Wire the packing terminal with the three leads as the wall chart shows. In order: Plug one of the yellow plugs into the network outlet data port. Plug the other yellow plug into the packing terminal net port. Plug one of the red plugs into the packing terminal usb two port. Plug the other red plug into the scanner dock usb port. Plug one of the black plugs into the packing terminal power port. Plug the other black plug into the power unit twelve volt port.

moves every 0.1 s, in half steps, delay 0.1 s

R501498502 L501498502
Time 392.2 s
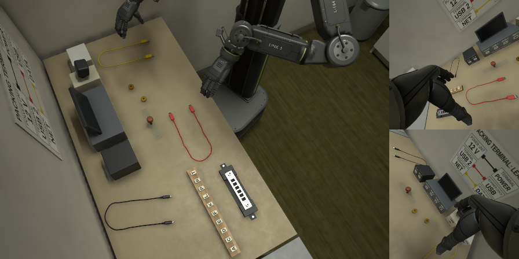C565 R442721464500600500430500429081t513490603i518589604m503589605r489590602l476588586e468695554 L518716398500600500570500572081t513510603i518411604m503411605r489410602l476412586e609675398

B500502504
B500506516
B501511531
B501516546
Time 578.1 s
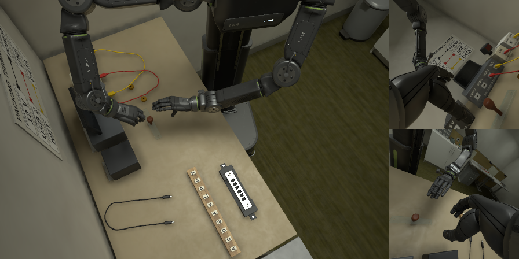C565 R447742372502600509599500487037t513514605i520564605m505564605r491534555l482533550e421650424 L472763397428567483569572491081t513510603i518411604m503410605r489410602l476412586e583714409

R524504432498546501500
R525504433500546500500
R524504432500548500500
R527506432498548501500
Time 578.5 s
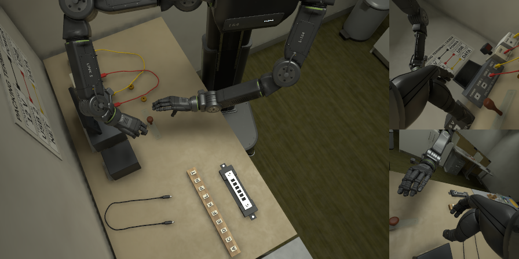C565 R451743363504600509594500465037t513514605i520564605m505564605r491534555l482533550e421654422 L472763397428567483569572491081t513510603i518411604m503410605r489410602l476412586e583714409

R529508431498548501500
R530514430498548501500
R530520430499548498500
R531530428499550498500
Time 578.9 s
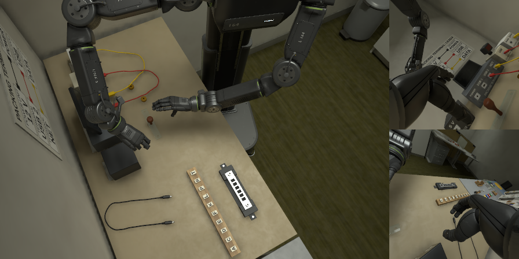C565 R455745352506600508582500443037t513514605i520564605m505564605r491534555l482533550e422660420 L472763397428567483569572491081t513510603i518411604m503410605r489410602l476412586e583714409

R531540428499550498500
R531548428499550498500
R528554427500550500500
R531560428500548500500
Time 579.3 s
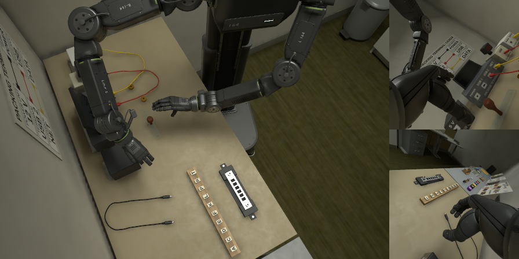C565 R460753338509599507561500421037t513514605i520564605m505564605r491534555l482533550e425670415 L472763397428567483569572491081t513510603i518411604m503410605r489410602l476412586e583714409

R532566429500548500500
R533568431499546498500
R534568433497542499500
R534560440497534499500e551588472
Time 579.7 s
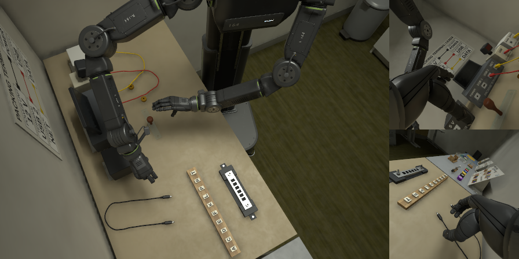C565 R464763329512599506542500409037t513514605i520564605m505564605r491534555l482533550e431680407 L472763397428567483569572491081t513510603i518411604m503410605r489410602l476412586e583714409

R527552451498526501500e557610501
R515548467498524501500e562624521
R504550476499522503500e566612524
R501562478499524503500e572596508
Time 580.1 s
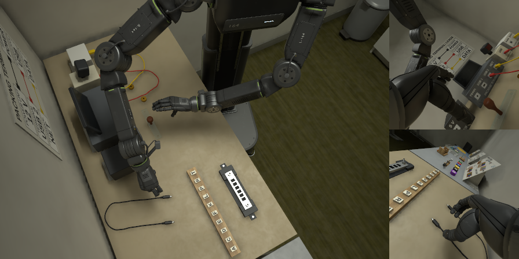C565 R468771320513599503529499404037t513514605i520564605m505564605r491534555l482533550e440697408 L472763397428567483569572491081t513510603i518411604m503410605r489410602l476412586e584714409

R507576473499524503500e583584490
R512576474499522503500e585570482
R514568477501520502500e579558480
R511546487
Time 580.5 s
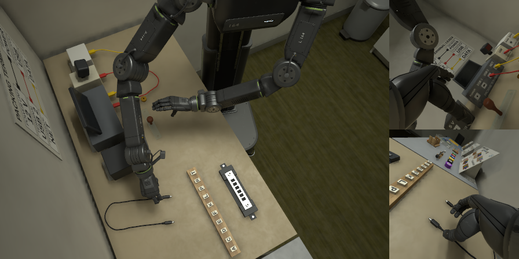C565 R469782316514599502517499402037t513514605i520564605m505564605r491534555l482533550e452708406 L472763397428567483569572491081t513510603i518411604m503410605r489410602l476412586e584714409

hold
hold
hold
R501500502499500503500
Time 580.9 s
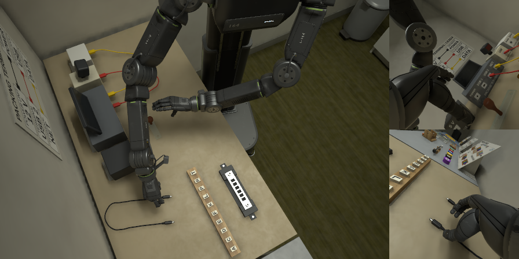C565 R469785315513599502515500401037t513514605i520564605m505564605r491534555l482533550e455711405 L472763397428567483569572491081t513510603i518411604m503410605r489410602l476412586e584714409

hold
hold
hold
hold
hold
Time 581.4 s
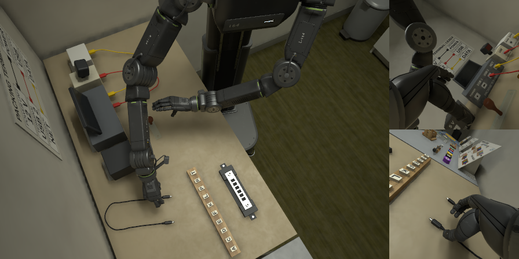C565 R469785315512599502516500401037t513514605i520564605m505564605r491534555l482533550e455711405 L472763397428567483569572491081t513510603i518411604m503410605r489410602l476412586e584714409

R502496503
hold
R501496502
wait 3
R505502504500502500500
R509510504500504500500e517514501
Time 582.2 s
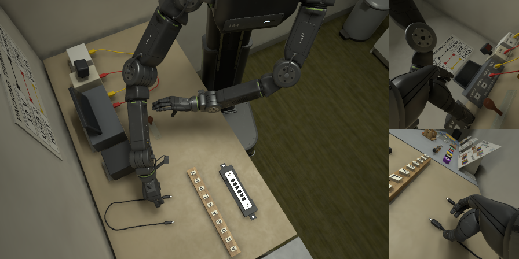C565 R469785315512599502516500401037t513514605i520564605m505564605r491534555l482533550e455711405 L472763397428567483569572491081t513510603i518411604m503410605r489410602l476412586e584714409

R513520506500508500500
R515530505500510500500e542528503
R515536505
R515540505e552526494
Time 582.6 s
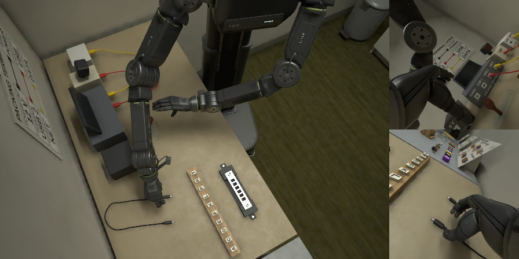C565 R471788315513599501512500401037t513514605i520564605m505564605r491534555l482533550e460714405 L472763397428567483569572491081t513510603i518411604m503410605r489410602l476412586e584714409

R512536504
R509528504498502501500
R505516504
hold
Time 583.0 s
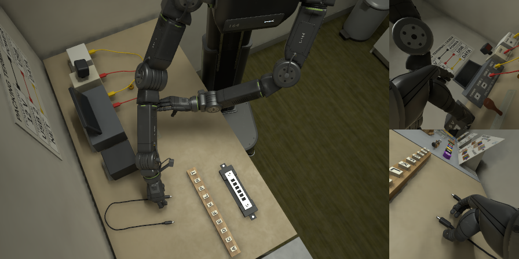C565 R472794316513599501510500401037t513514605i520564605m505564605r491534555l482533550e465717404 L472763397428567483569572491081t513510603i518411604m503410605r489410602l476412586e584714409

R502502503
hold
hold
hold
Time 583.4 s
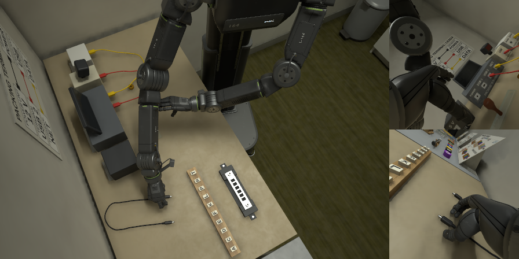C565 R472795316512599501510499400037t513514605i520564605m505564605r491534555l482533550e466717404 L472763397428567483569572491081t513510603i518411604m503410605r489410602l476412586e584714409

R504498502
R504500502
R505502504
R505502504
R506504506
R506504506
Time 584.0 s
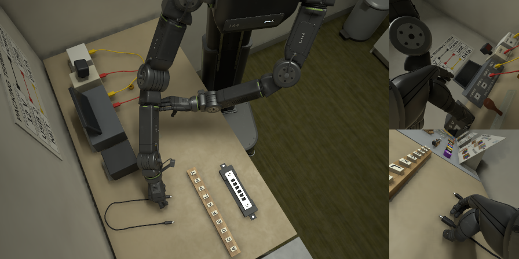C565 R473795316512599501510499400037t513514605i520564605m505564605r491534555l482533550e466717404 L472763397428567483569572491081t513510603i518411604m503410605r489410602l476412586e584714409

hold
R505500504
hold
hold
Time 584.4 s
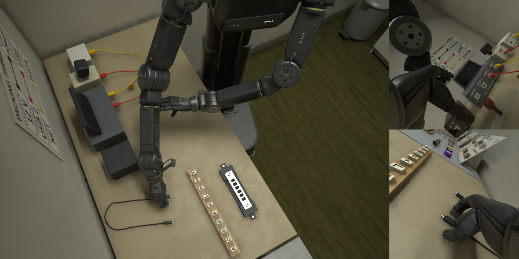C565 R473796316512599500510499400037t513514605i520564605m505564605r491534555l482533550e467717404 L472763397428567483569572491081t513510603i518411604m503410605r489410602l476412586e584714409

hold
Rt500504500i500498500m500497500
Rt500506500i500496500m500495500
Ri500496500m500495500
Rt500505500i500496500m500495500
Rt500505500i500496500m500495500
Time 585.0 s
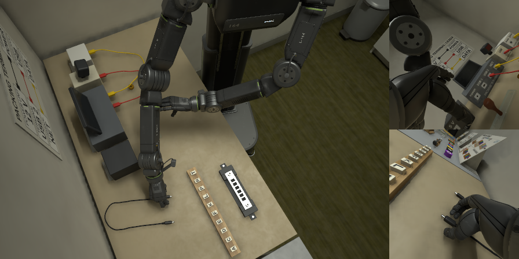C565 R474796316512599500510499400028t513520605i520560605m505560605r491534555l482533550e467718404 L472763397428567483569572491081t513510603i518411604m503410605r489410602l476412586e584714409

Rt500505500i500496500m500495500
Rt500505500i500496500m500495500
Rt500505500i500496500m500495500
Rt500505500i500496500m500495500
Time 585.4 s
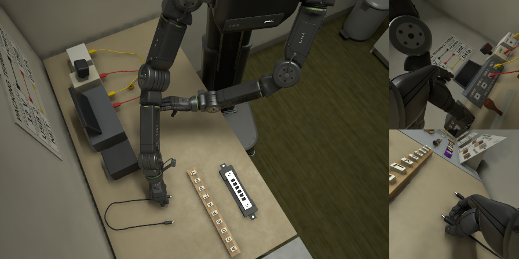C565 R473796316512599501510499400017t513525605i520556605m505554605r491534555l482533550e467718404 L472763397428567483569572491081t513510603i518411604m503410605r489410602l476412586e584714409

Rt500505500i500496500m500495500
Rt500505500i500496500m500495500
Rt500500499i500495500m500500499
Ri500497500m500501499
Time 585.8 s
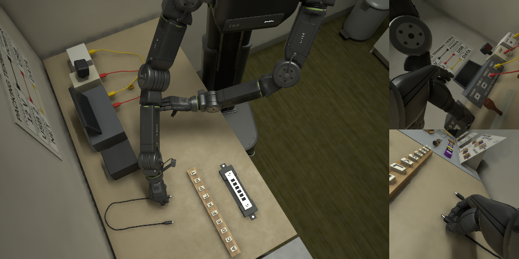C565 R473796316512599500510499400009t513529605i520551605m505550606r491534555l482533550e467717404 L472763397428567483569572491081t513510603i518411604m503410605r489410602l476412586e584714409

Rt500512497i499497499m500495498r500500499l500500499
Rt502521493i499494497m499491497r500500497l500500498
Rt503526490i498491496m499488495l501500498
Ri498490496l501500498
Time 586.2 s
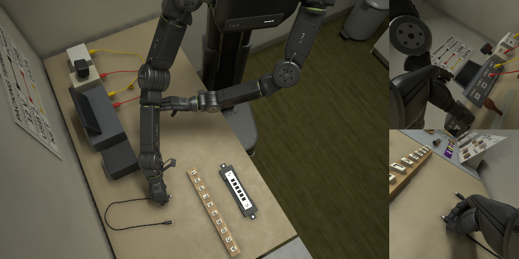C565 R473796316512599501510499400007t513531605i520551605m505550605r491534553l482533548e467718404 L472763397428567483569572491081t513510603i518411604m503410605r489410602l476412586e584714409

Rt502523490m500488494r500500498l501500498
Ri499489496r500500498
Rr500500498l500500498 Lt500498501i500502501m500503500r500503500l500502501
R502496503 Lt500492501i500508501m500508500r500508500l500506503
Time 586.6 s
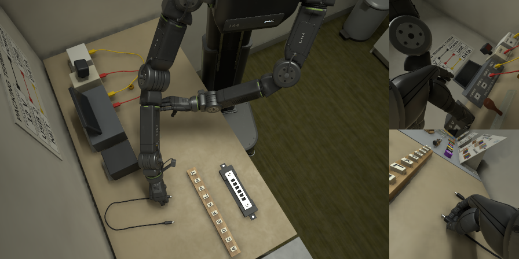C565 R473796316512599501510499400006t513531605i520550605m506550605r491534551l483533546e467718404 L472763397428567483569572491081t513510603i518411604m503411605r489411602l476413586e584714409

R504492502500498500500r500500498l500500498 Lt500489501i500512501m500512500r500512500l500508504
R504488502 Lt500488500i500512500m500512500r500512500
R504482502 Lt500488500i500511500m500512500r500512500l501506503
R502480503500498500500r500501498l500501499 Lt500488500i500511500m500512500r500512500l501509502
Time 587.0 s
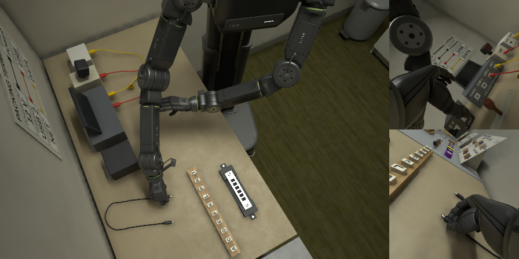C565 R474795316512599501511499401006t513531605i520550605m506550605r491534549l482533545e466717405 L472763397428567483569572491061t513498604i518425605m503424605r490424602l476420590e584714409

R502476503500496500500e495502508 Lt500486500i500512500m500512500r500512500l500514502
R503476505 Lt500488500i500511500m500512500r500512500l500513500
R505476504500496500500 Lt500490500i500512500m500512500r500512500l500511500
R505480504e504504507 Lt500490500i500513500m500512500r500512500l500511500
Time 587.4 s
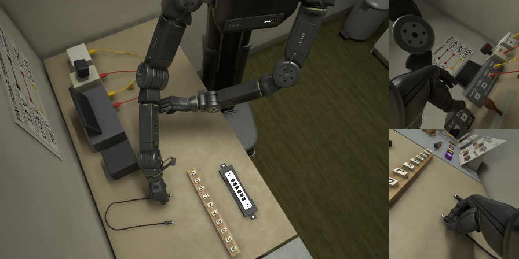C565 R474792316512599501512499401006t513531605i520550605m506550605r492535548l482534544e465718407 L472763397428567483569572491031t513483605i518439606m503439605r490439602l477436592e584714409

R502486503 Lt500490500i500506500m500505500r500505500l500511500
R502490503t503522490i498490496m498487494r500501499l500501499 Lt500496500i500505500m500505500r500505500l500505500
Lt500496500l500504500
Lt500494498i500506498m500503499
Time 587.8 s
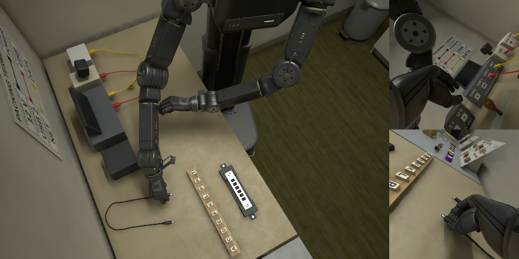C565 R474790317512599501513500401006t513531605i520551605m504549605r492535547l482535543e465718408 L472763397428567483569572491012t513474605i518449606m503449606r489449602l477446592e583714409

Lt500498500i500501500m500501500
hold
hold
R503494505500494500500
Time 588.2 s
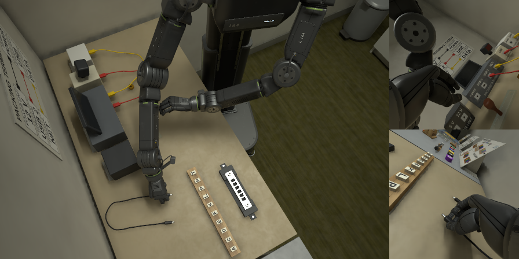C565 R474790317512599501513500401006t514531605i520551605m504549605r492535547l482535543e465718408 L472763397428567483569572491009t513471605i518450606m503450606r490449602l477448592e583714409

R504492507500488500500
R504488511500478500500
R506484513500472500500t501522490r500501500
R506478517500464500500
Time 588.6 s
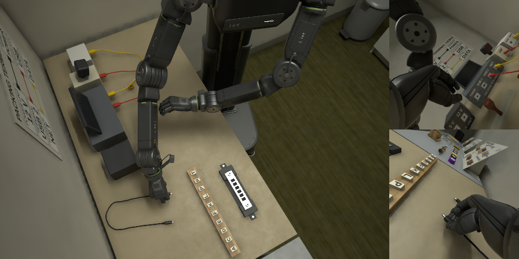C565 R475788318512599503524500403006t514531605i520551605m504549605r492536547l482535543e464718408 L472763397428567483569572491009t513472605i518450606m503450606r490449602l477448592e583714409

R507476519500460500500
R508474521500456500500
R506476522500456500500
R506476522499456498500
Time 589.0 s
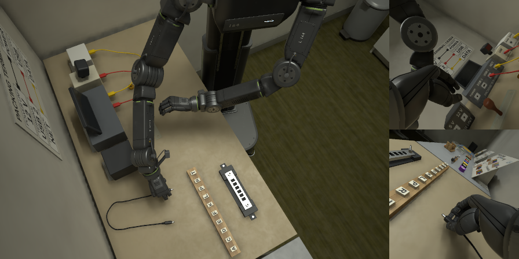C565 R475785321511599505543500410006t514531604i520551605m504549605r492536547l482535543e460716408 L472763397428567483569572491009t513472605i518450606m503450606r490449602l477448592e583714409

R503480521499456498500
R500484523500456500500t500522491
R496488524500454500500
R492492526500454500500
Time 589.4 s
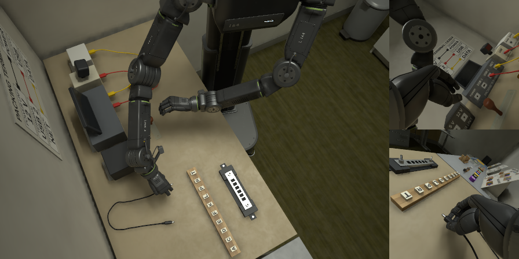C565 R475783324510599507563500422006t513530605i519550605m504549605r492536547l482535543e458714406 L472763397428567483569572491009t513472605i518450606m503450606r490449602l477448592e583714409

R490494527500456500500
R488496531500456500500
R486496532500456500500
R484496535500456500500
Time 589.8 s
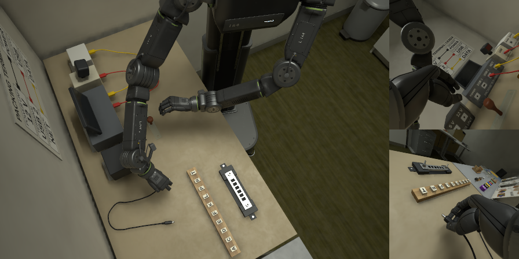C565 R473783328508599509580499440006t513530605i519550605m504549605r492536547l482535543e457712404 L472763397428567483569572491009t513472605i518450606m503450606r490449602l477448592e584714409

R482496536500456500500
R483496541502456499500
R482496544502454499500
R482494544500454500500
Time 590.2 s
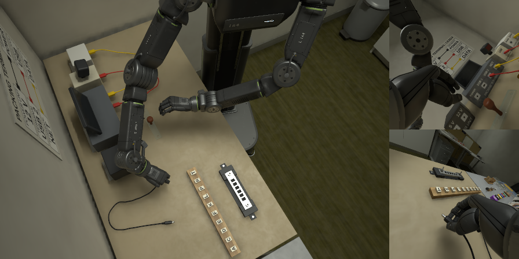C565 R470783334505599511592499460006t513530605i519550605m504549605r492536547l482535543e456710403 L472763397428567483569572491009t513472605i518450606m503450606r490449602l477448592e584714409

R482494544500454500500e483482491
R481494546501456502500
R481496546501456502500e478476490
R481496546501456502500
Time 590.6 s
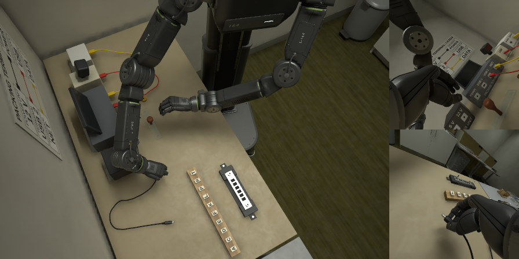C565 R467782341502599511599500487006t513530605i519550605m504549605r492536547l482535543e453707402 L472763397428567483569572491009t513472605i518450606m503450606r490449602l477448592e584714409

R478496546502456499500e481474488
R477496544502456499500
R477498544502456499500e485476486
R475500543500456500500t499522491m501488493e485474486
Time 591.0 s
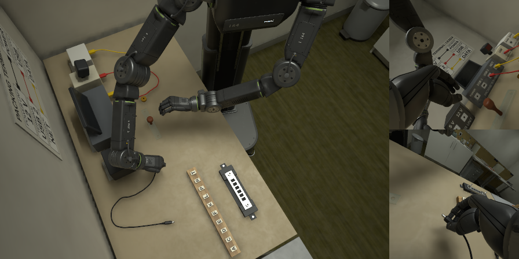C565 R463782347500599512600500508006t513530605i519550605m504549605r492536547l482535543e450704401 L472763397428567483569572491009t513472605i518450606m503450606r490449602l477448592e584714409

R475500543500456500500e483470484
R473500544500454500500e482468485
R471498545500456500500e482468485
R471498545500456500500
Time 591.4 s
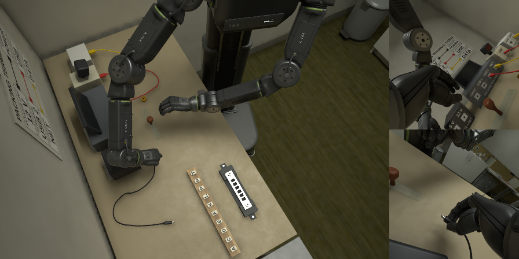C565 R459782353497599511595500531006t512530605i520549604m507549605r492536547l482535543e446699400 L472763397428567483569572491009t513472605i518450606m503450606r490449602l477448592e584714409

R471496545501456502500t501523490i499492497m498488494e483470491
R472496547501456502500
R472496547501456502500e482472494
R475496543502458499500
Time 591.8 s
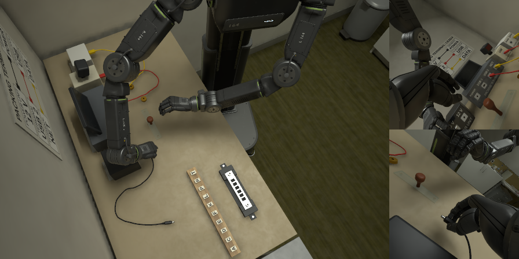C565 R454782360493599510585500553006t512530605i520549604m507549605r492536547l482535543e443695399 L472763397428567483569572491009t513472605i518450606m503450606r490449602l477448592e584714409

R477498539502462499500t502523491
R480498533502468499500e489486497
R486498527500474500500
hold
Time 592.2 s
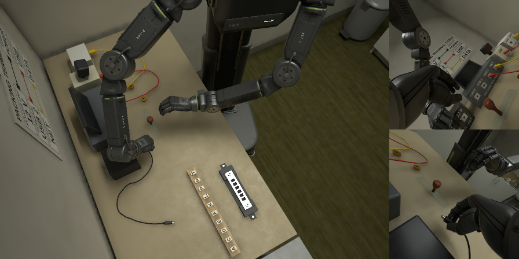C565 R451782365492599509573500568006t512530605i520549604m507549605r492536547l482535543e441692399 L472763397428567483569572491009t513472605i518450606m503450606r490449602l477448592e584714409

hold
Rt503523490
R500498504
hold
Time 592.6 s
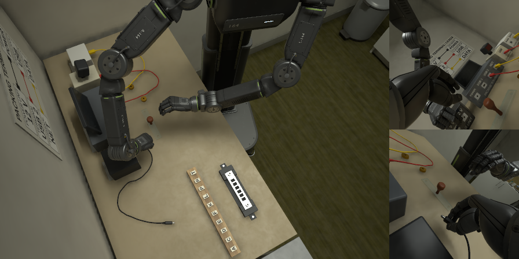C565 R450782366492599509571500570006t513530605i520549605m507549605r492536547l482535543e440691400 L472763397428567483569572491009t513472605i518450606m503450606r490449602l477448592e584715409

hold
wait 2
R500498504 B502501500
R500498507
R498498508 B503501500
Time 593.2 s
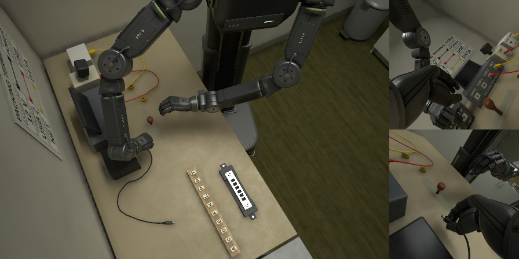C565 R450782366492599509571500570006t513530605i520549605m507549605r492536547l482535543e440691399 L472763397428567483569572491009t513472605i518450606m503450606r490449602l477448592e584715408

R497498511 B504501500
R495498515t503523490m498487493 B505501500
R495498515 B506502500
R494498518 B506502500
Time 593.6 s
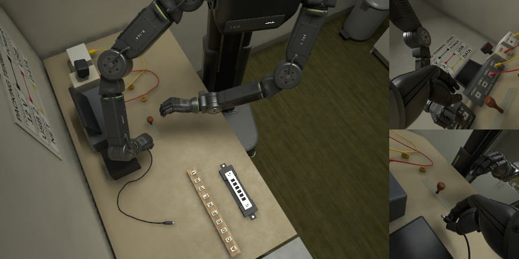C565 R450782366492599509571500570006t514530605i520549605m508549605r492536547l482535543e440690399 L473763395428567483569572491009t513472605i518450606m503450606r490449602l477448592e585715406

R492498519 B507502500
R492496521 B508502500
R490498522 B509503500
R491498524 B509503500
